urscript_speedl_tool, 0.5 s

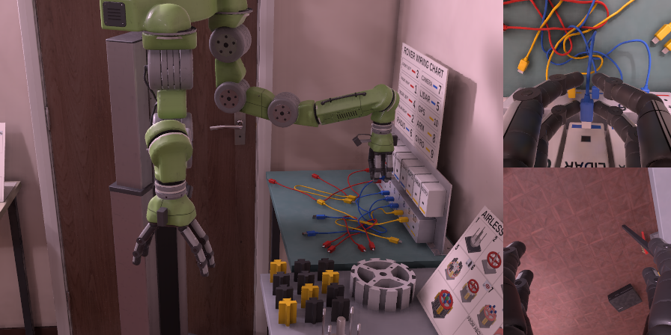R -153 653 1141, 0 100 0, 96 0 -29, 126, tips 18 -74 147, 18 74 147, -18 74 147, -18 -74 147. L 412 762 1870, 3 100 -2, -8 2 100, 8, tips 18 12 146, 18 -11 147, -18 -14 147, -18 14 147. Base. Camera 918, 0 37 93, 100 -1 0

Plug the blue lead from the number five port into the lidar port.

speedl(in_tool([0.000, 0.000, 0.000, 0.00, 0.00, 0.00]), a=5) # right
rq_move(0) # right
set_thumb([0.000, 0.000, 0.000]) # right
set_index([0.000, 0.000, 0.000]) # right
set_middle([0.000, 0.000, 0.000]) # right
set_ring([0.000, 0.000, 0.000]) # right
speedl(in_tool([-0.006, -0.001, 0.001, 0.00, 0.00, 0.00]), a=5) # left
rq_move(239) # left
set_thumb([0.000, 0.000, 0.000]) # left
set_index([0.000, 0.000, 0.000]) # left
set_middle([0.000, 0.005, -0.004]) # left
set_ring([0.000, -0.006, -0.003]) # left
set_base([0.000, 0.000, 0.000])
